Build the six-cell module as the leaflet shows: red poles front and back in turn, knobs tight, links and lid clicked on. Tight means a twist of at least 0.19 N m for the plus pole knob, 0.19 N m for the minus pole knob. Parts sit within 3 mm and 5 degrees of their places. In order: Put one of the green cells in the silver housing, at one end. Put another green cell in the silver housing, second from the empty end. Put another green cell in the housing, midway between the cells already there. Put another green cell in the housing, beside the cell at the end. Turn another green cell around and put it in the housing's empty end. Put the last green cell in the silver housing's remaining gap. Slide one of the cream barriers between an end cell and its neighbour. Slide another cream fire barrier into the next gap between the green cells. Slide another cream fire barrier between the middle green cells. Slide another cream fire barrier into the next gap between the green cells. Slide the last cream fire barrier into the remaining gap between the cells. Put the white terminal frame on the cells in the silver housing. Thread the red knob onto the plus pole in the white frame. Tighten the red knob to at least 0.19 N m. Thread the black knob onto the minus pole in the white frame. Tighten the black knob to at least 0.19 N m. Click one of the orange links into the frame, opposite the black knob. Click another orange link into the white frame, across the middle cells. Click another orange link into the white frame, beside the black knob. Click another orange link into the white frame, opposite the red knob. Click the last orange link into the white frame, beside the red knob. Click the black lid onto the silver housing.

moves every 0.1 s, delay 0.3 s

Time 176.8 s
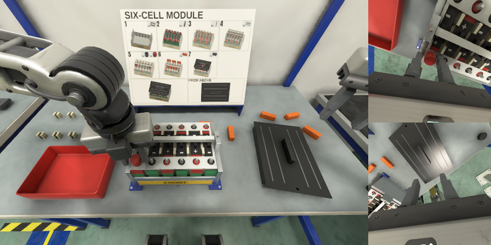C549 R581555297500600500587500451044e629519247 L472578286500600500597500522033e401509286 E500549

L500500500500508500467
L500500500500517500500
L500500501500526500500
L499500500500533500500
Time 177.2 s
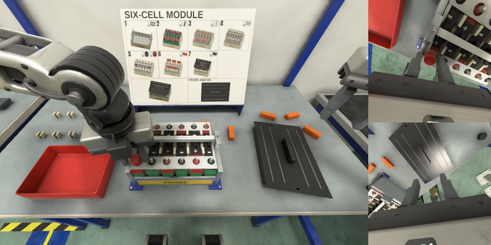C549 R581555297500600500587500451044e629519247 L472578286500600500598500518031e401509286 E500549

L499500500500536500500e500501500
L499500500500536500500
L499500500500532500500
L499500499500527500500
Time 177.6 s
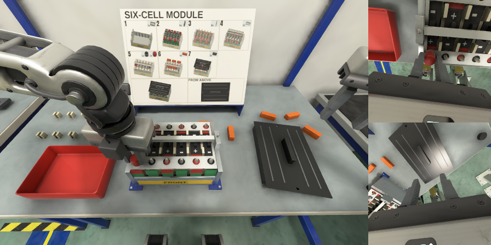C549 R581555297500600500587500451044e629519247 L472578286500600500596500473024e401510286 E500549

L499500500500516501500
hold
L499500500500501500500
hold
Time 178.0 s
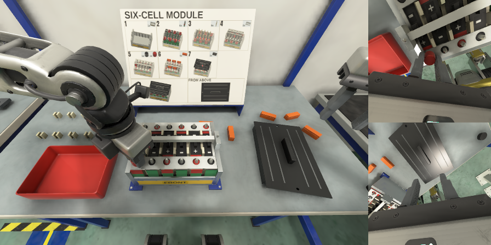C549 R581555297500600500587500451044e629519247 L472578286500600500580500439023e401511286 E500549

hold
L499500500500508500500
L499500500500518500500
L499500500500531501500e501500501
L499500500500540501500
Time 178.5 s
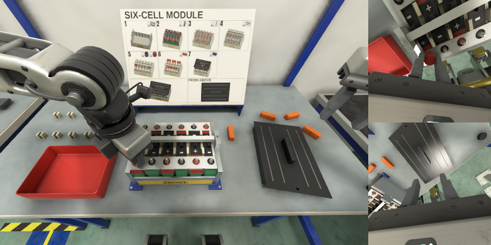C549 R581555297500600500587500451044e629519247 L472578286500600500578500437023e401511286 E500549

L500500500500538500500
L500500500500528500510
L500500500500509500509e502499500
L500500500500488500500
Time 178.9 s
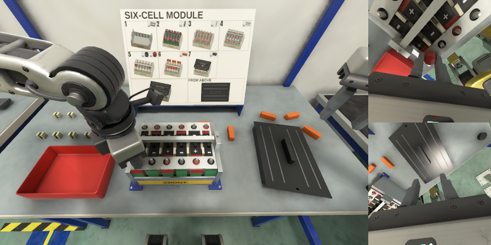C549 R581555297500600500587500451044e629519247 L472578286500600500541500409024e401512287 E500549

L500500500500468500500
L500500500500453500500e500494499
L500500500500446500500
L500500500500445500500
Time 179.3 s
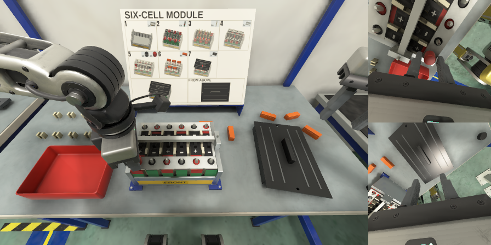C549 R581555297500600500587500451044e629519247 L472578286500600500533500406033e401512287 E500549

L500500500500446500500
L500500500500448500500e501494499
L500500500500457500500
L501500500501470500500
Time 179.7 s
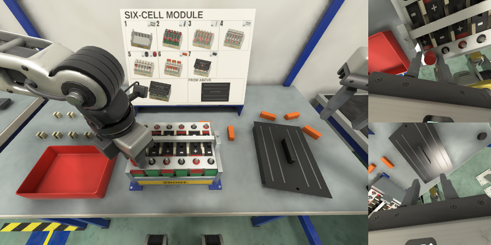C549 R581555297500600500587500451044e629519247 L472578286500600500590500456033e401510286 E500549

L500500500500484500500
L500500500500495500500
hold
hold
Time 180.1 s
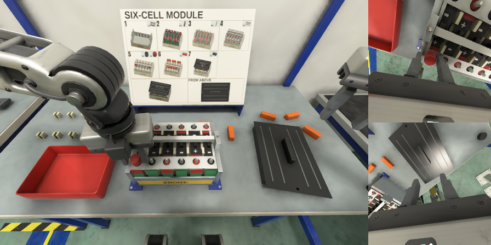C549 R581555297500600500587500451044e629519247 L472578286500600500598500521033e402509286 E500549

L500500500500508500467
L500500500500517500500
L500500500500526500500
L500500500500533500500e499501500
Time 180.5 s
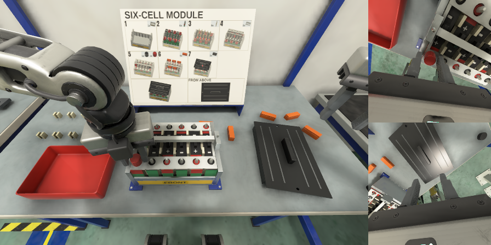C549 R581555297500600500587500451044e629519247 L472578286500600500598500521033e401509286 E500549

L499500500500536500500
L499500500500536500500
L499500500500533500500
L499500500500527501500e501500501
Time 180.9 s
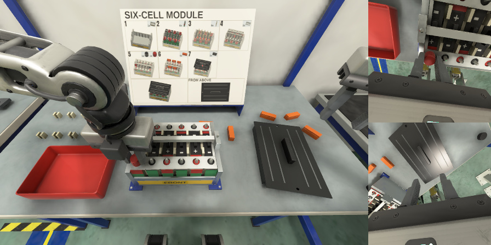C549 R581555297500600500587500451044e629519247 L472578286500600501598500480024e401510286 E500549

L499500500500516501500
hold
hold
L499500500500500500513
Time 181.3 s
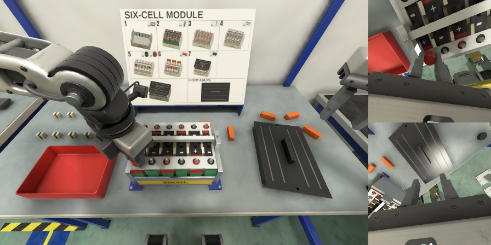C549 R581555297500600500587500451044e629519247 L472578286500600500582500442024e401511286 E500549

hold
L500500500
hold
hold
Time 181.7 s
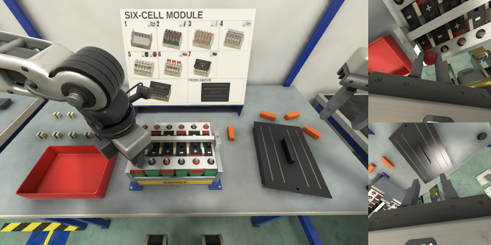C549 R581555297500600500587500451044e629519247 L472578286500600500579500439036e401511286 E500549

hold
R506496498 L500493500
R514494495 L499485500
R524502491 L495475501500498500500
R532513488 L489468502500496500500
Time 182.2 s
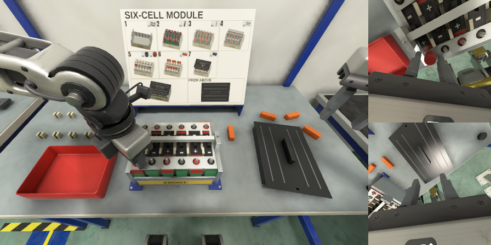C549 R581555297500600500587500451044e629519247 L472578286500600500579500439036e401511286 E500549

R538521486 L475467504500493500500
R541525485 L462470506500489500500e468497464
R541526484 L454475508500487500500e465502458
R542526485 L450479509499486500500e469509458
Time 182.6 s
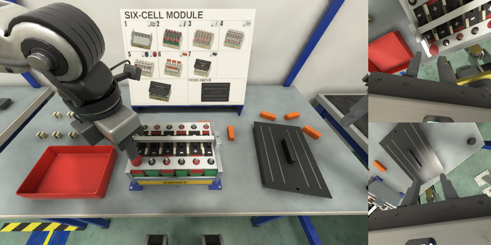C549 R595559292499600500587500451044e631526233 L466565287500600501583500444036e394506279 E500549

R542527485 L449482509499485501500e472512459
R541527485 L448483509500485501500
R540529485e494509475 L448484509500486501500
R536531487e494509480 L448487509500487501500
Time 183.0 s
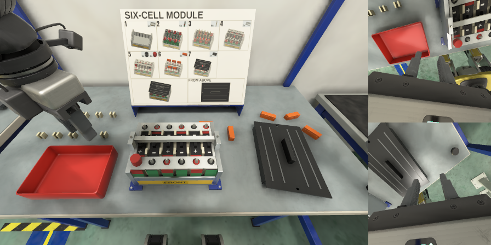C549 R614571285499600500587500451044e630532217 L445554291501600500593499462036e380509260 E500549

R528531490 L452495509500490501500
R519529493 L459505507500493501500
R510524496 L473514505500496501500
R504517499 L487516503
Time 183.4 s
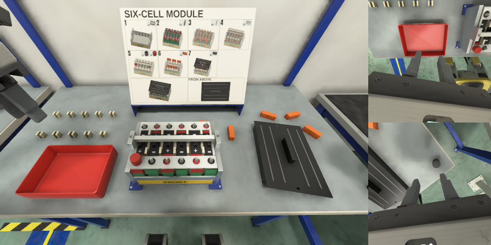C549 R629584280499600500587500451044e627536208 L423549295501600501598499480036e374516246 E500549

R502509500 L495511501
hold
hold
hold
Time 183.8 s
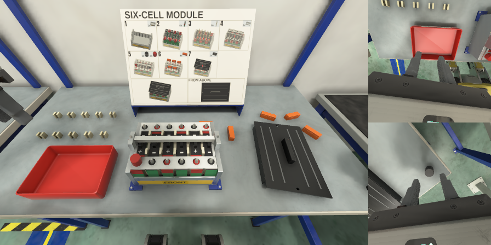C549 R632592278500600500587500451044e627535207 L415554296501600500599500484036e372520241 E500549

hold
R499510500
R498519500
R499522500e500503501
R500519500
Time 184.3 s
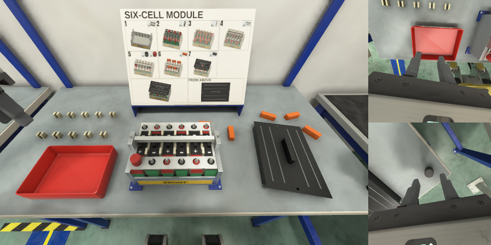C549 R632593279500600500587500451044e627535207 L415554296500600501599500484036e372521241 E500549

R500514500
R499508500
R499504500
R500503500
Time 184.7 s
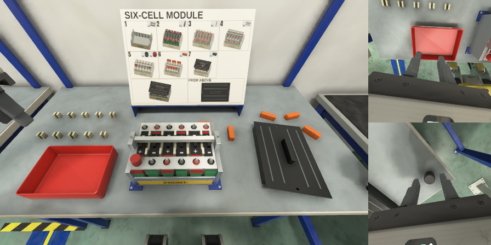C549 R632602278500600500587500451044e627536208 L415555296500600501599500484036e372521241 E500549

hold
hold
R500500500500500500460
R500500500500500500460
